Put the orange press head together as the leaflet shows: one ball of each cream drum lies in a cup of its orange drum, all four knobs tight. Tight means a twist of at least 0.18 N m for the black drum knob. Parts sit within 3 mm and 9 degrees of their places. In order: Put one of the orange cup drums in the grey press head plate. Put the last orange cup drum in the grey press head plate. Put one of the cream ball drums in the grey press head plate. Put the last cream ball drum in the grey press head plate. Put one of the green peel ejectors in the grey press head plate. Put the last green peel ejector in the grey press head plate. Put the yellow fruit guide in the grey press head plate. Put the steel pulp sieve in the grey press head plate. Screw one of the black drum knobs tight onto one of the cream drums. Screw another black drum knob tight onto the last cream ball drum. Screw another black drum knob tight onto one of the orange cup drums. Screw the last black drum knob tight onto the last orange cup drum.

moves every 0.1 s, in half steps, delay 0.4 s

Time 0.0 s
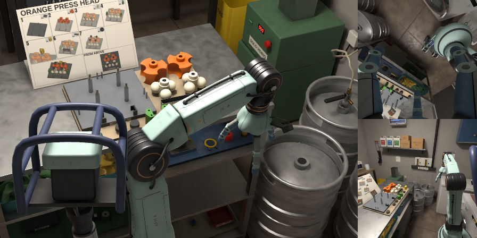C545 R560793516500600500418500442142t500418647i571541647m429541647e488759476

hold
R500496500
R501486498e501486496
R503474497e502470492
R504462495502500501500e505458491
R504454495e506458494
R504448495502500501500e508458496
R501456496e506460495
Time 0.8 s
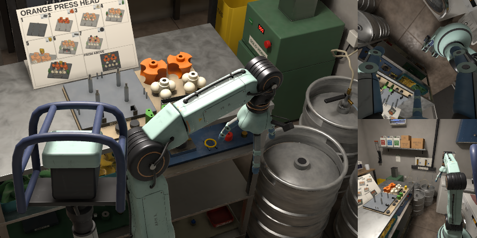C545 R560790515500600500418500442142t500418647i571541647m429541647e488758476

R501462496501500503500e504460495
R501462498e503460497
R503460499e503460497
R500460500502500501500e501460496
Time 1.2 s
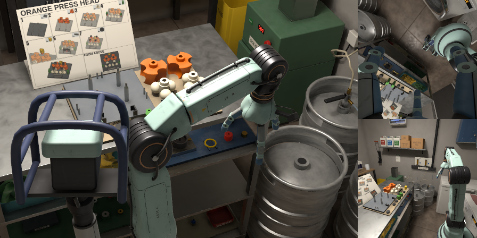C545 R561780514499600501418500442142t500418647i571541647m429541647e490749474

R500462500e501462498
R500462500502500501500e501462498
R500462500e501460498
R499462502501500503500e501458498
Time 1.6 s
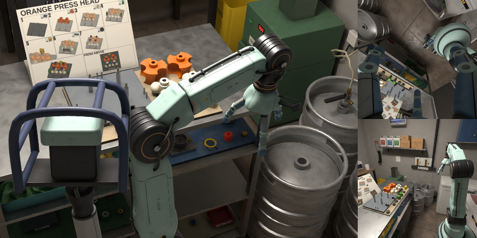C545 R561771514498600502418500442142t500418647i571541647m429541647e491740473

R499456502503500503500e503456499
R499454502e501456498
R500462500504500501500e499456496
R500474500e495458494
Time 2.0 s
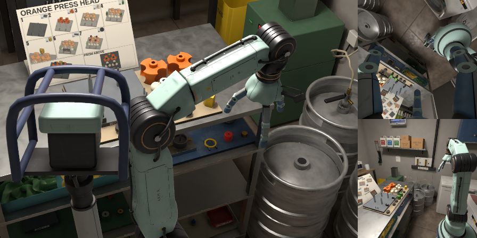C545 R561762514498600504418500442142t500418647i571541647m429541647e491731473

Re497476497
hold
R501500498
hold
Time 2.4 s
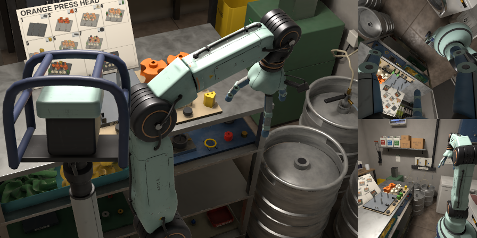C545 R561754514496600506418500442142t500418647i571541647m429541647e491722473

hold
hold
B502498499
B505493496
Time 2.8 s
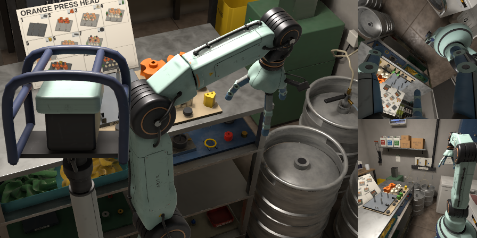C545 R561753514496600506418500442142t500418647i571541647m429541647e490719472

B509488493
B512483490
B516478487
B519474485
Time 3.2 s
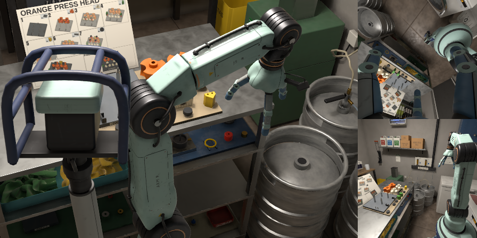C545 R561753514496600506418501443142t500418647i571541647m429541647e490719472

B521471484
B523468482
B524466480
B526464479
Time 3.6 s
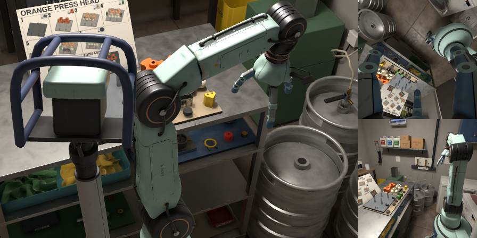C545 R566753522496600506416501445142t500418647i571541647m429541647e493719481

B526463479
B526464479
B526464479
B524466480
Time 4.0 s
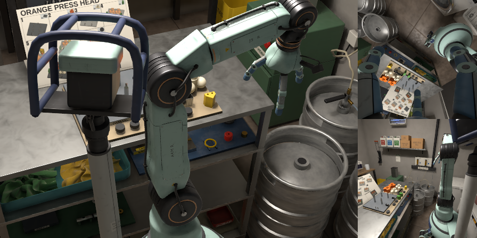C545 R575753535497600507413501450142t500418647i571541647m429541647e500719497

B522468482
B521471483
B518475485
B515479488
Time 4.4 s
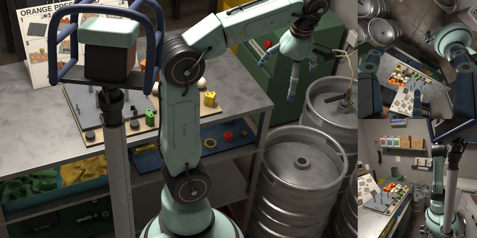C545 R586753548497600507410500456142t500418647i571541647m429541647e509719516

B512484491
B508489494
B505494496
hold
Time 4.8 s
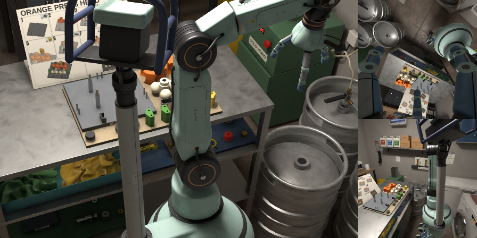C545 R595753558497600507408500460142t500418647i571541647m429541647e516719530

hold
hold
hold
hold
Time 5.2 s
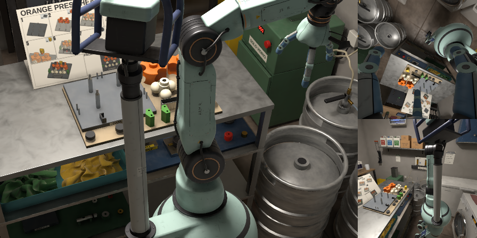C545 R598753561497600507407500462142t500418647i571541647m429541647e520719536

hold
hold
hold
hold
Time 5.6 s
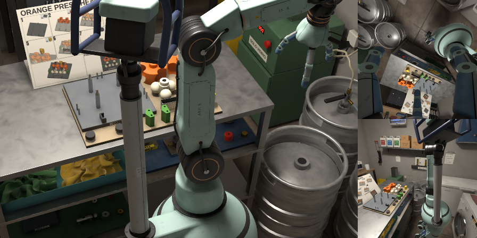C545 R598753561498600507408500462142t500418647i571541647m429541647e520719536

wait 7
R496502505500498500500t500504500i496498500m504498500
R492506512500492500500t500512500i490494500m510494500
R480512531501482498500i490494500m510494500
R467522552501474498500t500510499i491495499m509495499
R455534570499466497500t500506500i491495500m509495500
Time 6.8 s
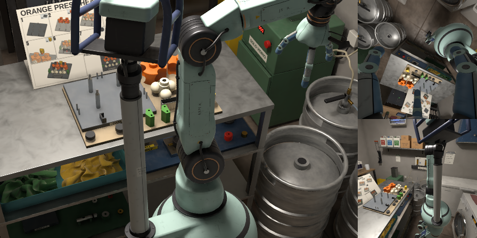C545 R598753561498600507408500462142t500418647i571541647m429541647e520719536

R449542580499462497500t500505500i490495500m510495500
R448548584501460498500t500505500i490494500m510494500
R448550584503460499500t500507500i490494500m510494500
R450552585503462499500t500508500i490494500m510494500
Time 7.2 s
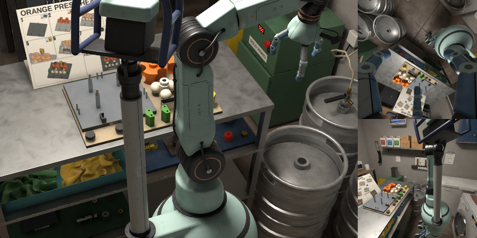C545 R592757570498600506415501448119t500432647i558534647m442534647e517719534

R450554585503462499500t500508500i490494500m510494500
R447556586503460499500t500508500i490494500m510494500
R448554584503460499500t500509500i490494500m510494500
R450552585501460498500t500509500i489494500m511494500
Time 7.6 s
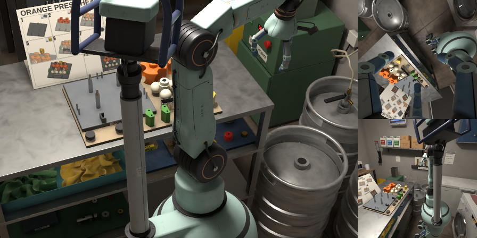C545 R581767588498600504434502425096t500439647i546527647m454527647e516719531

R449554587501460498500t500511500i495497500m505497500
R450556585503460499500t500512500i495497500m505497500
R451556583502462501500t500512500
R449552582502460501500t500502500i495497499m505497499
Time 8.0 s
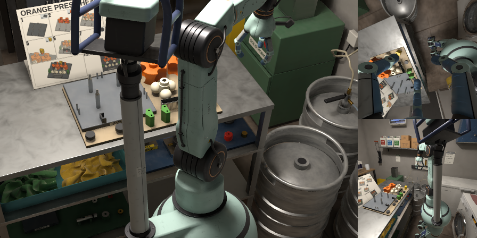C545 R570780607499600503460503409070t500450647i535520647m465520647e520718533

R449548582503460499500t500509497i485492495m515492495
R447550586501460498500t500504499i496498499m504498499
R448552591500460500500t500511498i492495497m508495497
R449554589502460501500t500500501i508504502m492504502
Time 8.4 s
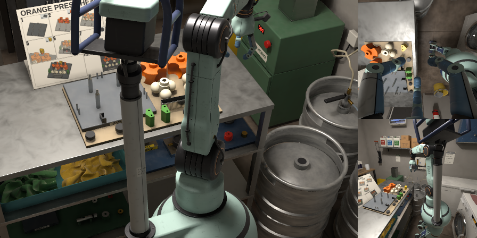C545 R559792625499600502489502401052t500464647i529516647m471516647e526719542

R449554582502462501500i507504502
R447554582502462501500
R449554582500460500500t500498501
R448554584500460500500
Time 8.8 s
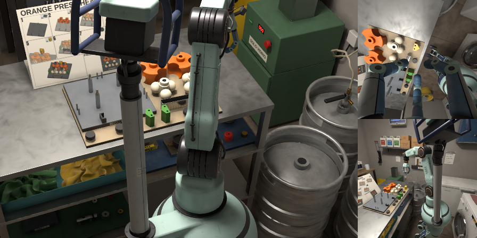C545 R547803644500600501520501402033t500472645i520511644m480511644e528724558

R448554584500460500500
R450552585502460501500
R454552584502462501500
R457556583500462500500
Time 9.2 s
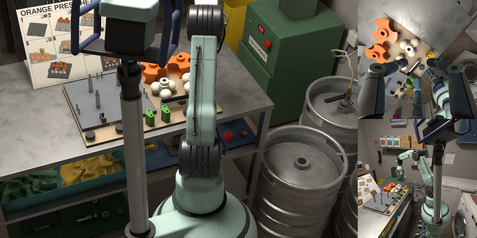C545 R535814662500600500548500412047t500468646i527516646m473516646e527732575

R459558575500464500500
R467556557502470501500
R482550538502480501500
R493540521502490501500
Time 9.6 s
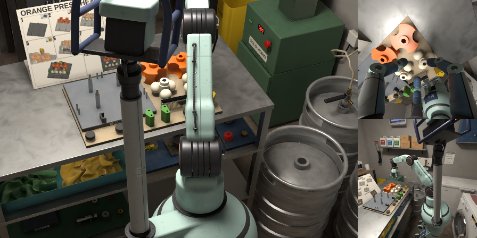C545 R524826680500600500572500430047t500468647i527516646m472516646e524747593

R499530508
R502516501
hold
hold
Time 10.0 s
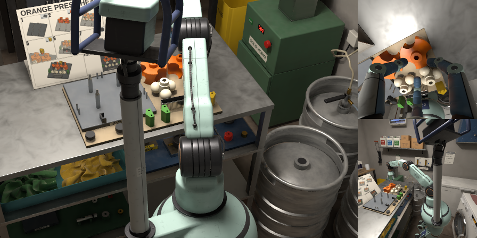C545 R518837691500600499584499445047t500468647i527516646m472516646e522763605

hold
R500504500
R499510502
R499520502
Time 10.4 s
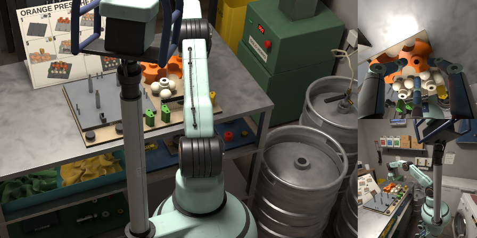C545 R518840692500600500584500446047t500468647i527516646m472516646e522764606

R498530499
R498536499
R498532499
R500522500
R500512500
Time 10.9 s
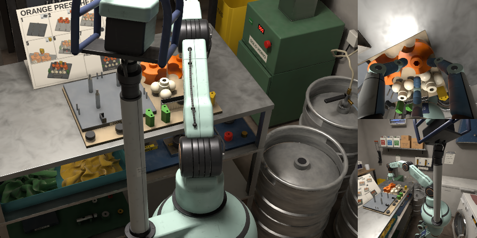C545 R518842692500600500584500446047t500468647i527516646m472516646e522765606

hold
hold
hold
Rt500505500i496498500m504498500
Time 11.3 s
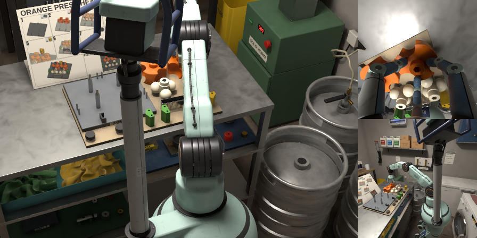C545 R518849692500600500584500446047t500468647i527516646m472516646e521767607

hold
Rt500505500i496498500
Rt500505500i496498500m504498500
Rt500505500i496498500
Rt500505500i496498500m504498500
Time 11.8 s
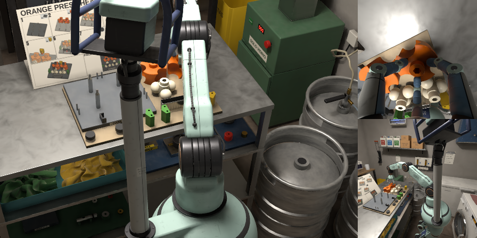C545 R518850692500600500584500446044t500471647i526515646m474515646e521767607

Rt500505500i496497500m504498500
Rt500505500i496497500
Rt500500499i496497500m504498500
Rt500502499i499500500m500499500
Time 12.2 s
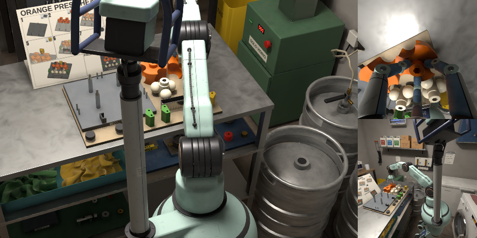C545 R518850692500600500584500446033t500477647i521512646m478513646e521767607

Rt500507497i494496497m506496497
Rt500513495i488493493m512493494
Rt500515494i484491491m516491492
hold
hold
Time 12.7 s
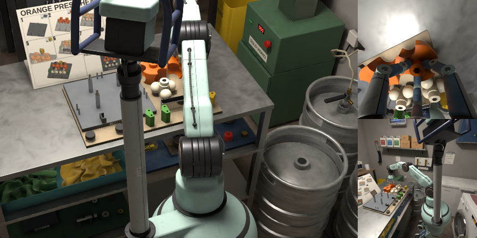C545 R518850692500600500584500446026t500479647i517510646m481511646e521767607

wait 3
R500494500
R500486500
R499464502
R499434504
R496412501500498500500
R490404497500496500500
R476410488498490499500
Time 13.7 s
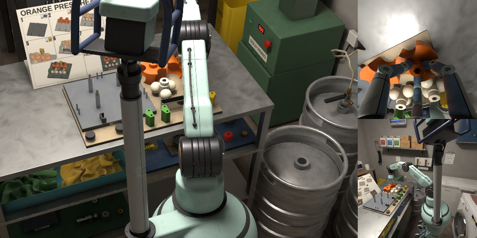C545 R518849692500600500584500446024t500481646i517510646m482511646e521767607

R455416477498478499500
R432434464500466500500
R410460453500460500500
R401482448498456499500
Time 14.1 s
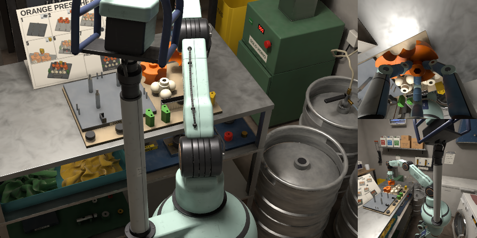C545 R517831692500600500585500447024t500481646i517510646m482511646e521763605

R401494450497454501500
R406498451499456502500
R407500449499456502500
R408498448500456500500
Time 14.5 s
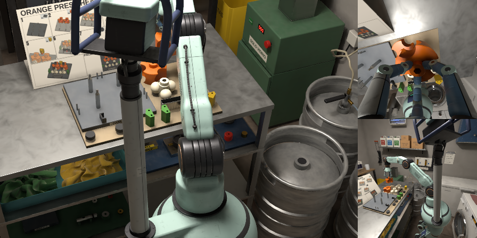C545 R503817685500600500595500468024t500481646i517510646m482511646e515755598

R404498451500454500500
R413498456499458502500
R430498463499466502500i486490492m515490492
R452502474497478501500
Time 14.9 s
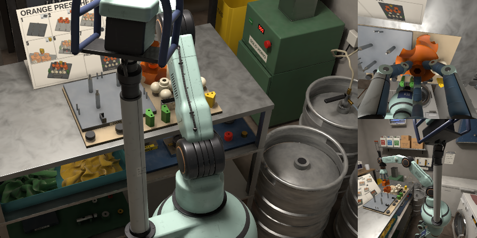C545 R481817673500600500600500502024t500481646i517510646m482511646e506748591

R477510486498490499500
R493518496500496500500
R501520498
R503516499
